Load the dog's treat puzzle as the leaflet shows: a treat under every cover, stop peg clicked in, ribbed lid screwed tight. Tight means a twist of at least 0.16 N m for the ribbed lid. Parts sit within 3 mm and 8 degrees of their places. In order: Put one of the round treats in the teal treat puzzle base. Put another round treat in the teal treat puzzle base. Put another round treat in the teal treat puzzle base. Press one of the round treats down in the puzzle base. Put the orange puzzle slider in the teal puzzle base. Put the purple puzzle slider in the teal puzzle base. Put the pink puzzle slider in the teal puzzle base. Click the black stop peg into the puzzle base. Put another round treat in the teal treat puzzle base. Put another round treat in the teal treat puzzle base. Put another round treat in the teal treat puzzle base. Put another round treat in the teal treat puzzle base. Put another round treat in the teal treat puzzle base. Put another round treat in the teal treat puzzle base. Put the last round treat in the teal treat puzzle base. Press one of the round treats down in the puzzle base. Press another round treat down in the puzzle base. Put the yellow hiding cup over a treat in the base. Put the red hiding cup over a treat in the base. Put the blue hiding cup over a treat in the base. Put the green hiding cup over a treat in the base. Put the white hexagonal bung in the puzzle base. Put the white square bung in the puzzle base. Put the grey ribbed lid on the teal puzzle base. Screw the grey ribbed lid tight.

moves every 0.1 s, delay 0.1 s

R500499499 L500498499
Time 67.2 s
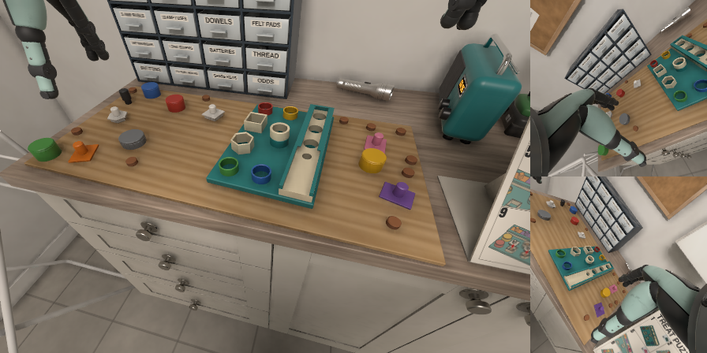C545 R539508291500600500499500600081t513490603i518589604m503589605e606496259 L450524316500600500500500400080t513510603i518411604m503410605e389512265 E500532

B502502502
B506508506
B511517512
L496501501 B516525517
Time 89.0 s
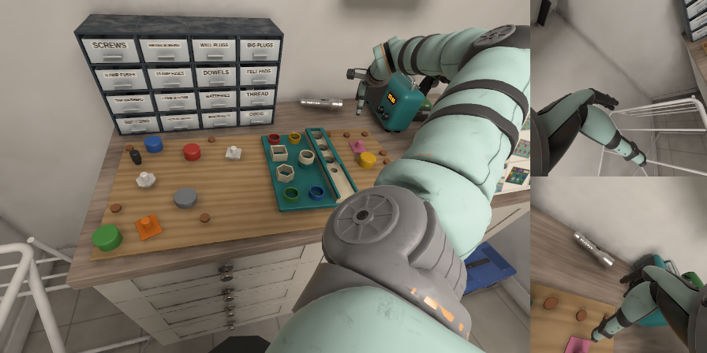C545 R583589423500600500525500597060t513490603i514589604m505537567e582523330 L384528258500600500578500437080t513510603i518411604m503410605e395510173 E448542

hold
R500500498t500508501i500497501
R500505498501501500500t500512501i500492501
R499514497500503500500t500512501i500488501
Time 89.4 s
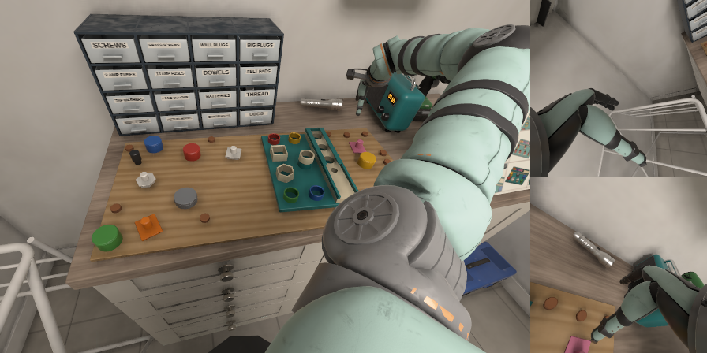C545 R583590423500600500525500597055t513493604i513586605m505536563e582523330 L384528258500600500578500437080t513510603i518411604m503410605e395510173 E448542

R499527496500505500500t500512500i500489500
R499536495500506500500t500512500
R499537495500506500500t500513500i500494499
R499532495500506500500t500506500i500490500
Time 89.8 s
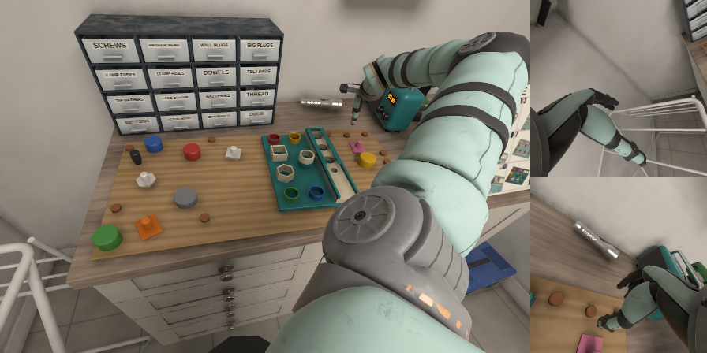C545 R582603422500600500533500595034t513508605i513573606m505536563e580527334 L384528258500600500578500437080t513510603i518411604m503410605e395510173 E448542

R499521496500504500500t500504500i500496500
R499510497501502500500t500502500i500496500
R500503498t500504499i500495499
Rt500499500i500499500
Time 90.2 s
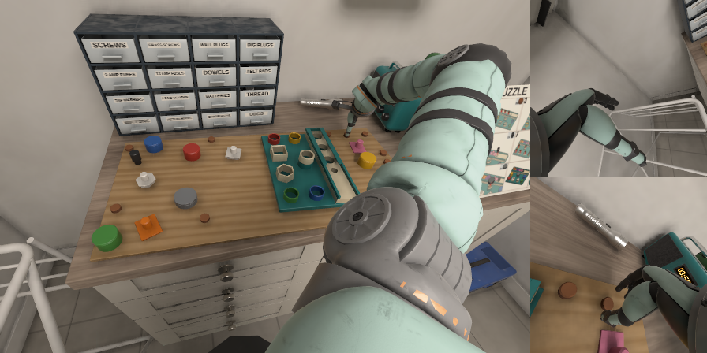C545 R582612421500600500538500593025t513514605i513566606m505536563e579530336 L384528258500600500578500437080t513510603i518411604m503410605e395510173 E448542

Rt500504499i500495499
Rt500499500i499500500
hold
Ri500501500
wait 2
R500496498
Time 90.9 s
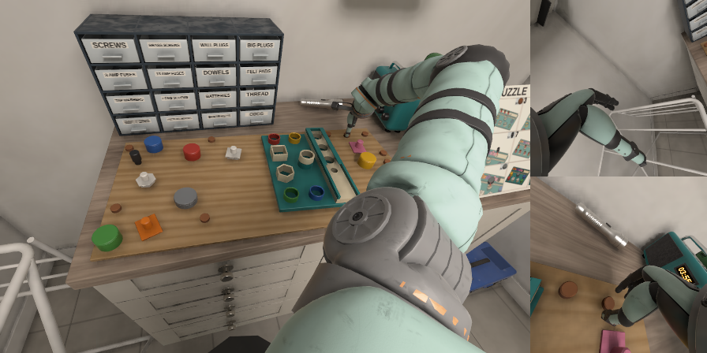C545 R582612421500600500538500593022t513515604i513563605m505536562e579530336 L384528258500600500578500437080t513510603i518411604m503410605e395510173 E448542

R500495497
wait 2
R500498499
hold
R500501499t500505500i500496500
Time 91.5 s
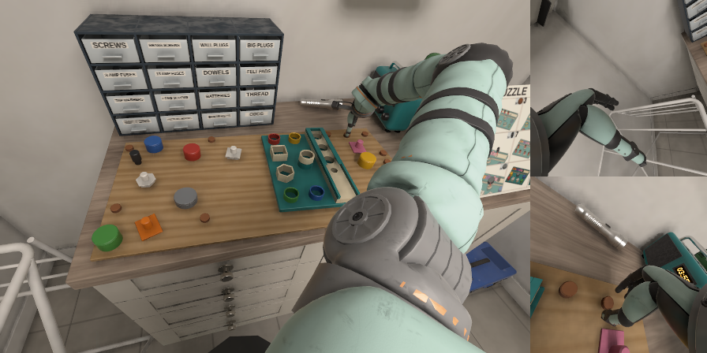C545 R582611421500600500537500593023t513515604i513563605m505536562e579529335 L384528258500600500578500437080t513510603i518411604m503410605e395510173 E448542

R500508499t500510500i500490500
R501509498t500503500i500498500
R500504498
Rt500503500i500497500
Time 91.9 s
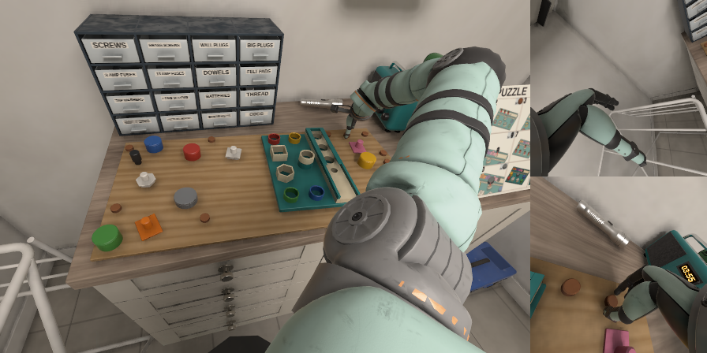C545 R582615421500600500537500593014t513521604i513558605m505536562e578531336 L384528258500600500578500437080t513510603i518411604m503410605e395510173 E448542

Rt500503500i500496500
hold
Rt500499500i499500500
Rt500504499i500496499m500500499
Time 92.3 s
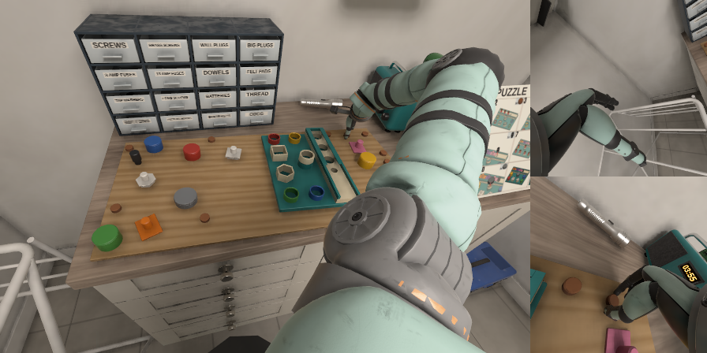C545 R582615421500600500537500593011t513522604i513556605m505536562e578531336 L384528258500600500578500437080t513510603i518411604m503410605e395510173 E448542

Rt501508498i501492498m500500497
R499496498500499500500
R497491495500498500500t500506499m500500497
R491485489500496500500t500506499m500500497
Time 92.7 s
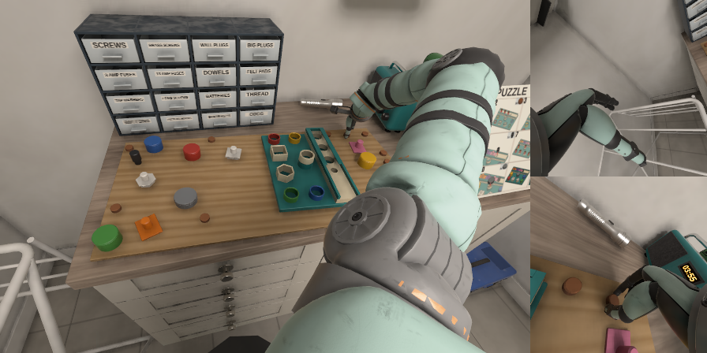C545 R581614421500600500537500593009t513524604i513554605m505536560e579530335 L384528258500600500578500437080t513510603i518411604m503410605e395510173 E448542

R483478482500494500500
R478475476500493500500m500500497
R476476473499492501500
R474478472499492501500
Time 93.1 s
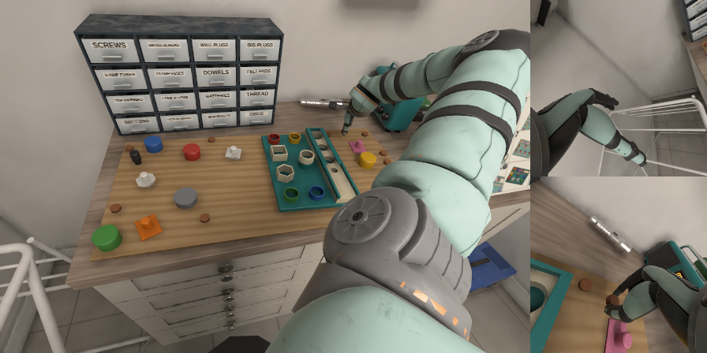C545 R574605413501600501528499596009t513524604i513554605m505536556e583520328 L384528258500600500578500437080t513510603i518411604m503410605e395510173 E448542

R473481472499492500500t501507499m500500498e509485482
R473486472499492500500
R472492471499492501500
R474501473499492501500m500501498
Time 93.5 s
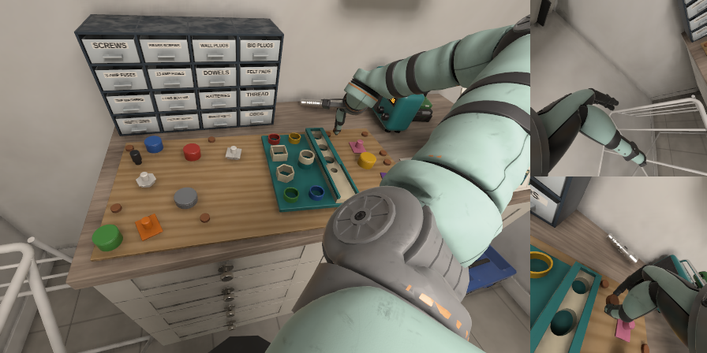C545 R562599401501600500516500599008t513524604i513554605m505536554e586514321 L384528258500600500578500437080t513510603i518411604m503410605e395510173 E448542

R481514479499492500500
R488519487500494500500
R495514493500496501500
R499506497
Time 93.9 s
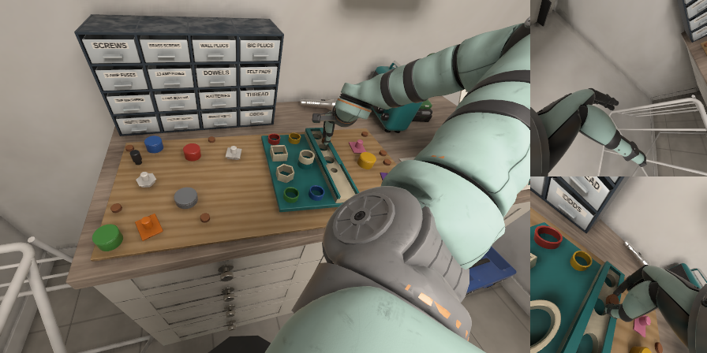C545 R554605394500600500506500600009t513524604i513554605m505537553e586515322 L384528258500600500578500437080t513510603i518411604m503410605e395510173 E448542

R501501498499499500500
hold
R500498499
hold
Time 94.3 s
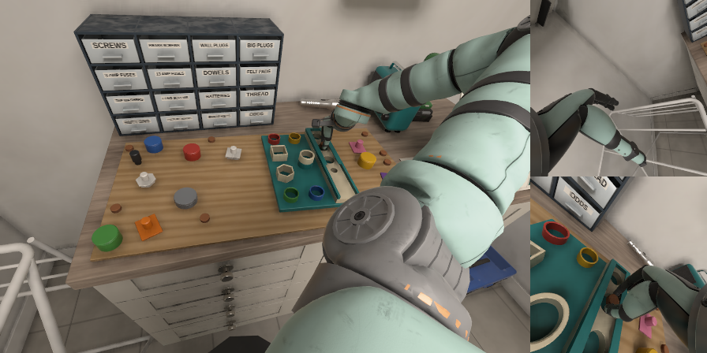C545 R554606394500600499504501600009t513524604i513554605m505537553e585515322 L384528258500600500578500437080t513510603i518411604m503410605e395510173 E448542

R500499499t500504499i500496499
R501501499t500501500i500499500
R501501499501500500500t500499500i500501500
Rt500498500i500502500
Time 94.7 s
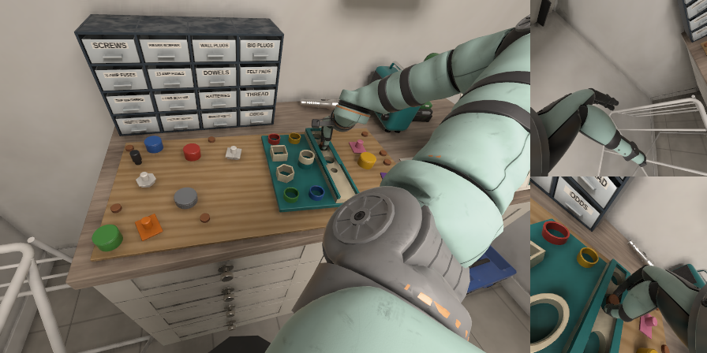C545 R554607394500600499504501600010t513524605i513555605m505537553e585516323 L384528258500600500578500437080t513510603i518411604m503410605e395510173 E448542

R500498498t500498500i500502500
Rt500497500i500503500
Rt500493500i500506500m500499503
Rm500500505
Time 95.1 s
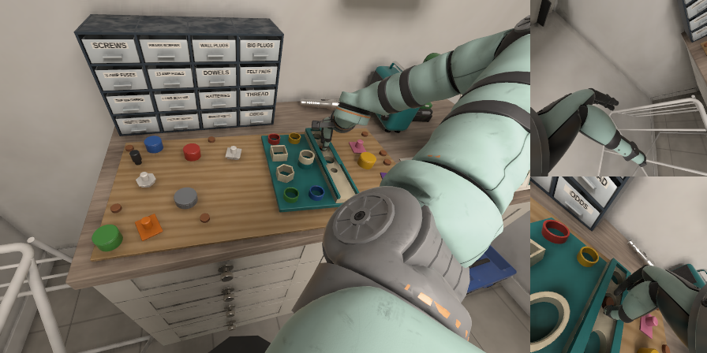C545 R554607394500600500504500600014t513521605i513558605m505537553e585515323 L384528258500600500578500437080t513510603i518411604m503410605e395510173 E448542

Ri500504500m500500505
Ri500502500m500500505
Rm500500505
R501496499500501500500i500501500
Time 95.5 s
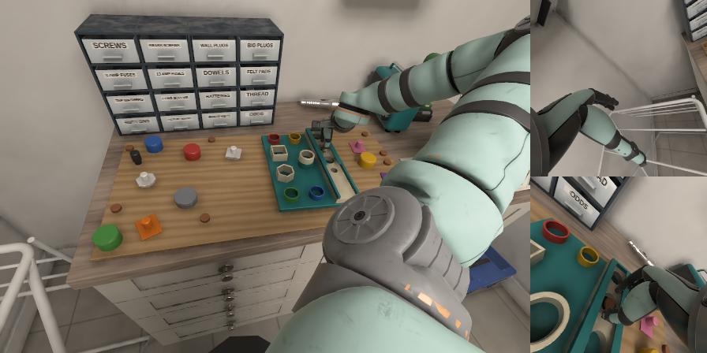C545 R554607394500600500504500600021t513516605i513563605m505537559e585515323 L384528258500600500578500437080t513510603i518411604m503410605e395510173 E448542

R502490500500502500500
R509485505500503500500m500500501
R521484513500505500500
R530486519500506500500
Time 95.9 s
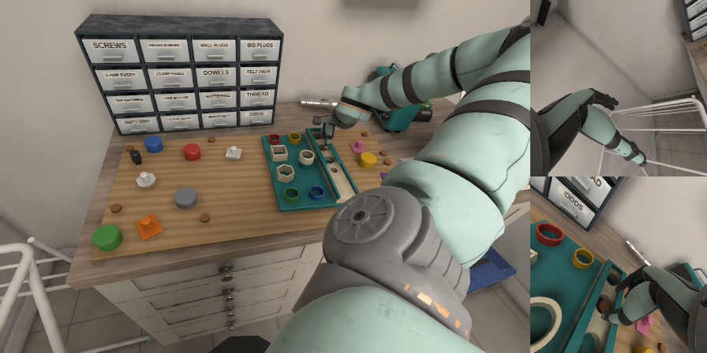C545 R557603396500600500508500600022t513515605i513563605m505537562e586514321 L384528258500600500578500437080t513510603i518411604m503410605e395510173 E448542

R534491522500507500500
R535497523501507500500
R535500523501507500500
R535503523501507499500
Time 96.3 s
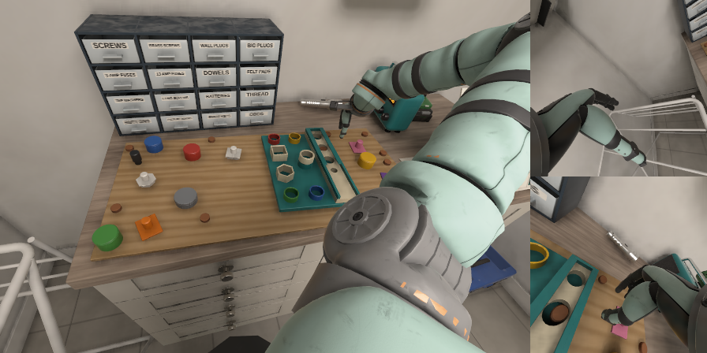C545 R572601406499600499518501598022t513515605i513563605m505537562e584516324 L384528258500600500578500437080t513510603i518411604m503410605e395510173 E448542

R535505523501507499500
R535507522501507500500
R534509522501507500500
R533511521500507499500
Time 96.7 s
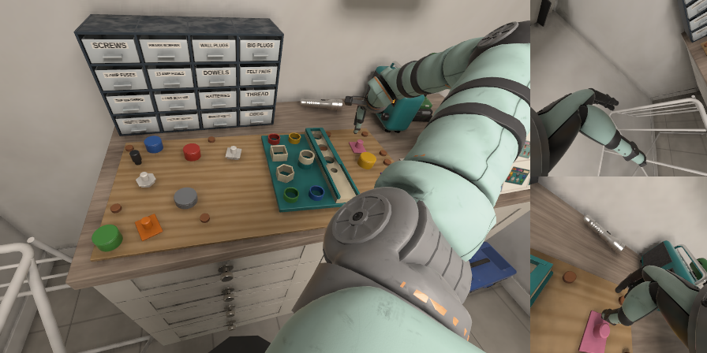C545 R585603415499600500527501596022t513515605i513563605m505537562e583522329 L384528258500600500578500437080t513510603i518411604m503410605e395510173 E448542

R529514519500507499500
R522514514501506499500
R514512507
R507507502501502499500
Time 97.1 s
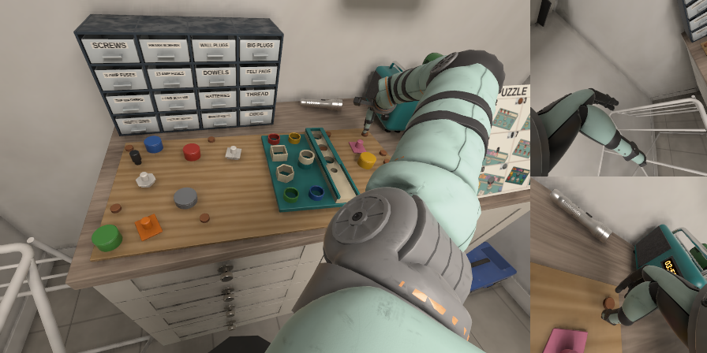C545 R598610424499600499537501593022t513515605i513563605m505537562e578535337 L384528258500600500578500437080t513510603i518411604m503410605e395510173 E448542

R502502499501501499500
hold
hold
hold
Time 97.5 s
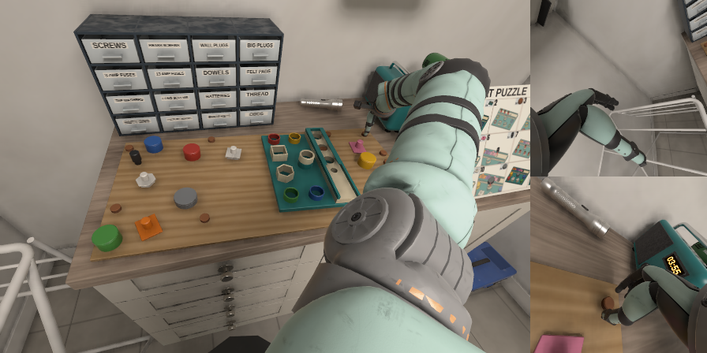C545 R599612425500600500538500593022t513515605i513563605m505537562e577535338 L384528258500600500578500437080t513510603i518411604m503410605e395510173 E448542

hold
R500504498t500503500i500499500
R500508497t500505500i500493500
R500505498t500505500i500490500
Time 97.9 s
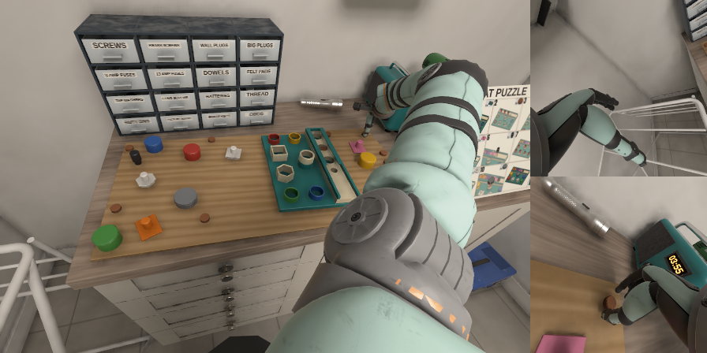C545 R599614424500600500538500592019t513517605i513562605m505537562e577536338 L384528258500600500578500437080t513510603i518411604m503410605e395510173 E448542

R500501498t500505500i500496500
Rt500504500i500496500
Rt500505500i500498500
Rt500502500i500498500
Rt500506498i501494498m500500499
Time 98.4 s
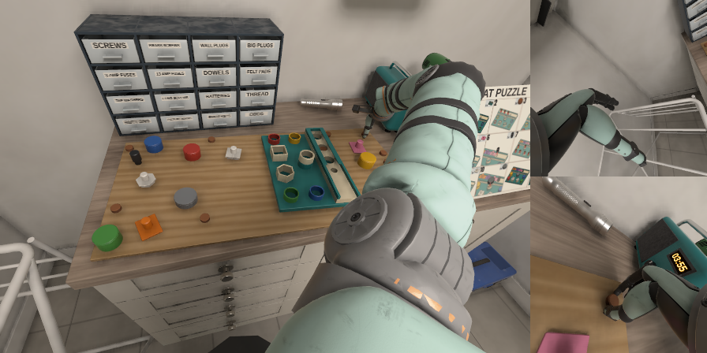C545 R599615424500600500538500592012t513522605i513556605m505537562e577537339 L384528258500600500578500437080t513510603i518411604m503410605e395510173 E448542

Rt500508498i501492498m500500497
R499497499
R496494497m500500497
R491489495500499500500m500500497
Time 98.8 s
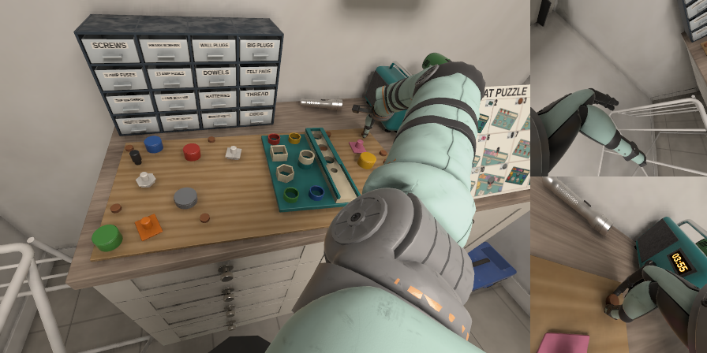C545 R599615424500600500538500593009t513524604i513554605m505537559e577536338 L384528258500600500578500437080t513510603i518411604m503410605e395510173 E448542

R480483491500497500500t501507498
R469480487500497501500m500500497
R464480485500497501500
R463481485500496500500
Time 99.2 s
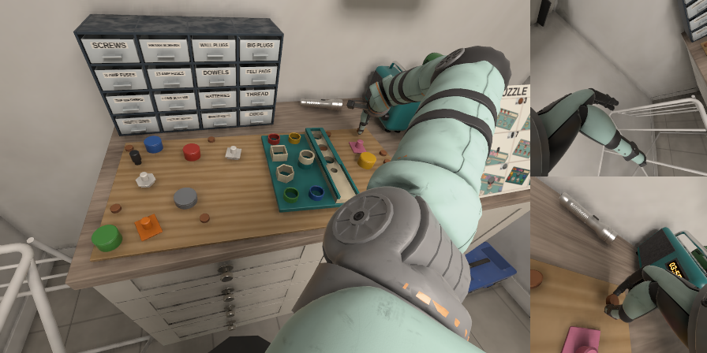C545 R590609421500600500535500594009t513524604i513554605m505537557e580529335 L384528258500600500578500437080t513510603i518411604m503410605e395510173 E448542

R463482485500496500500m500500498
R463484486499497501500e507492490
R462486485499497501500
R462488485500496500500m500501499
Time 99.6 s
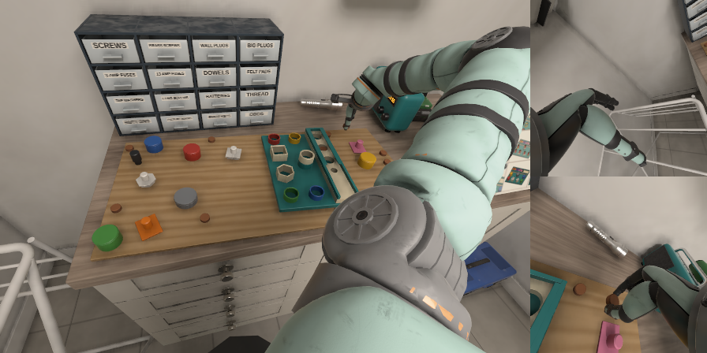C545 R572601415500600501530499595009t513524604i513554605m505537554e584522329 L384528258500600500578500437080t513510603i518411604m503410605e395510173 E448542

R461492484500496500500
R462497485499497501500
R471508488499497501500
R482517492500497500500
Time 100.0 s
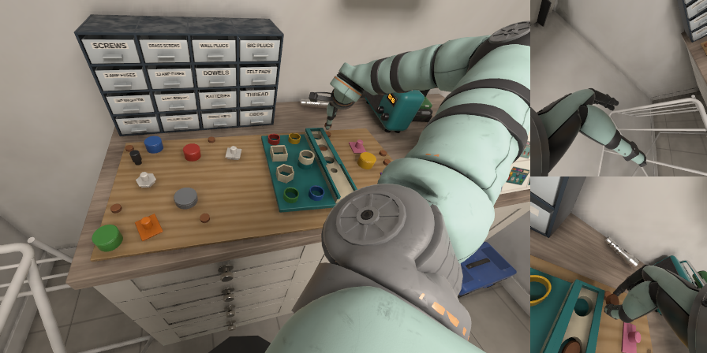C545 R555600409500600500525500597009t513524604i513554605m505538553e583522329 L384528258500600500578500437080t513510603i518411604m503410605e395510173 E448542

R491515496500497500500t501505499i501494499
R498509498t500503499i500497499m500500501
Rm500499502
Ri500497499m500499503
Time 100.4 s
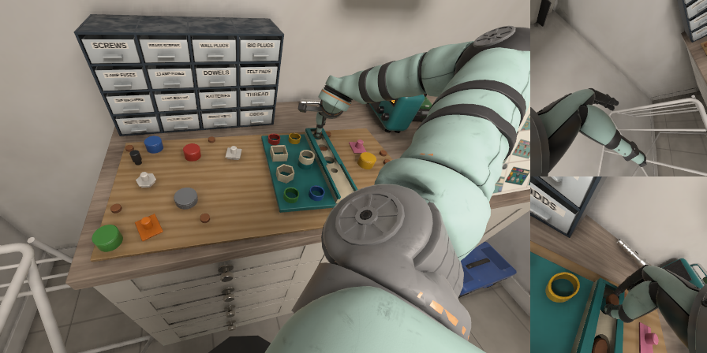C545 R552606408500600500521500598010t513523604i513554605m505538554e582523331 L384528258500600500578500437080t513510603i518411604m503410605e395510173 E448542

R500498498t500503500
hold
Rt500502500i500497500
R500500499t500501500i500499500
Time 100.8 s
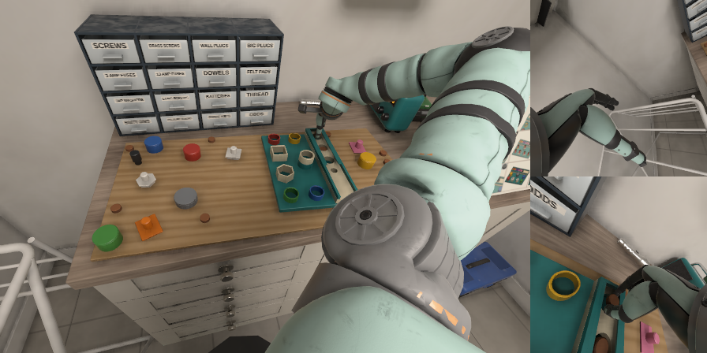C545 R552606408500600500521500598010t513523604i513554605m505537556e582523331 L384528258500600500578500437080t513510603i518411604m503410605e395510173 E448542

R500501498t500500499i500501500m500500499
Rt500499500
Rt500498500i500502500
Rt500498500i500502500
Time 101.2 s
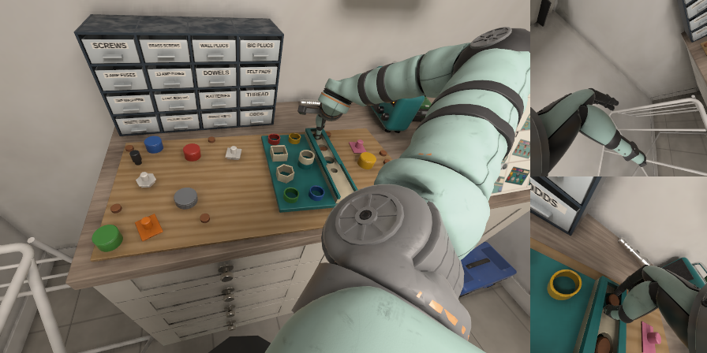C545 R552607408500600500521500598011t513522604i513556605m505537555e582524331 L384528258500600500578500437080t513510603i518411604m503410605e395510173 E448542

hold
Rt500498500i500502500m500499503
R500498499m500500505
Ri500502500m500500505
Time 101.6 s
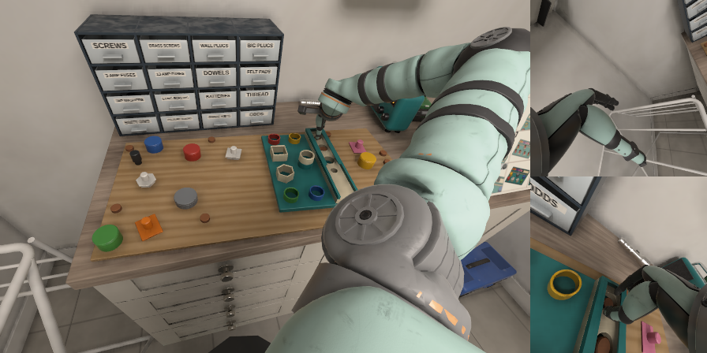C545 R552607408500600500521500598014t513520604i513558605m505536556e582524331 L384528258500600500578500437080t513510603i518411604m503410605e395510173 E448542

Rm500501504
R500497498500501500500t500497500i500503500m500500502
R502492496500504500500t500495500i500504500m500500502
R506487493500507500500
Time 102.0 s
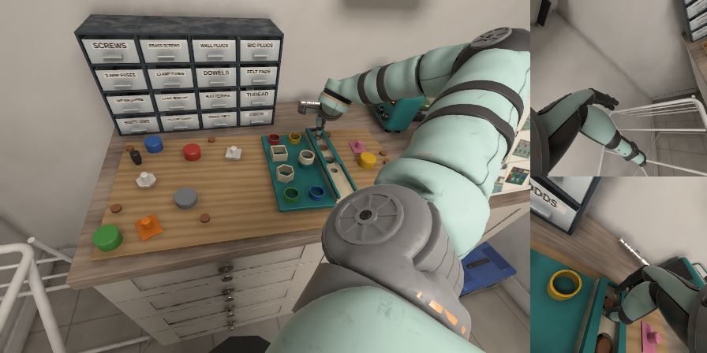C545 R552607407500600500523500597017t513519604i513561605m505536561e582523330 L384528258500600500578500437080t513510603i518411604m503410605e395510173 E448542

R515485484500512500500
R524485474500516500500
R531489466500517500500
R535493463500518500500e513485475
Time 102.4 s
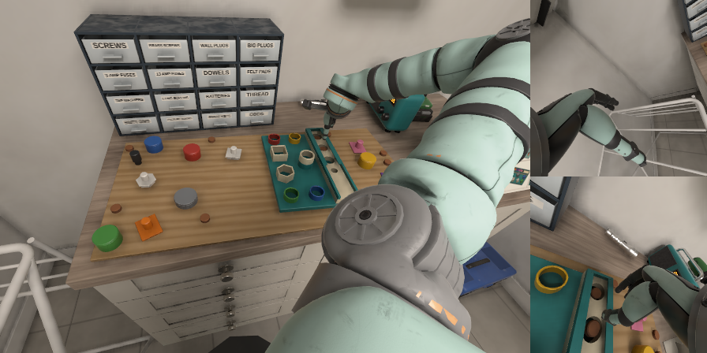C545 R558602401500600500539500592022t513515604i513563605m505536562e585519325 L384528258500600500578500437080t513510603i518411604m503410605e395510173 E448542

R535497462500518500500e512487475
R535501462499518500500e509488477
R536503462499518500500e507488478
R536504462499518500500e506489479
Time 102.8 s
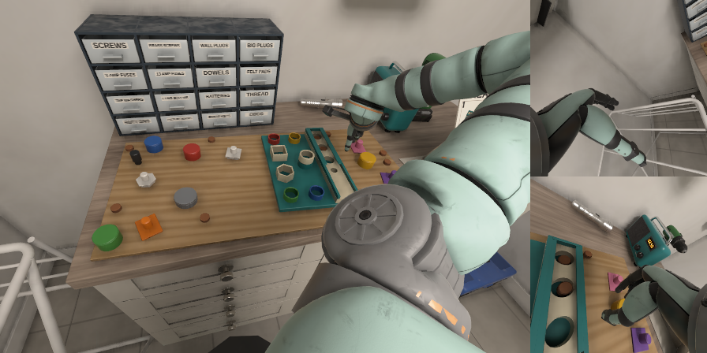C545 R575601383500600501564500576022t513515604i513563605m505536562e591511312 L384528258500600500578500437080t513510603i518411604m503410605e395510173 E448542

R536505463499517500500e505491481
R536507463499517500500e504493483
R536509462499518499500e503495485
R534511464499518499500e500494491
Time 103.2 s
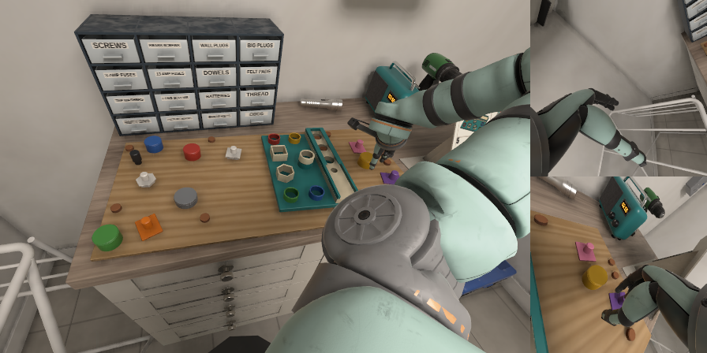C545 R591604367500600501582500557022t513515604i513563605m505536562e593508303 L384528258500600500578500437080t513510603i518411604m503410605e395510173 E448542

R528512468500518500500e496494500
R523512474500517500500e494496506
R514511483499512500500e494499510
R507508491499506500500e496501510
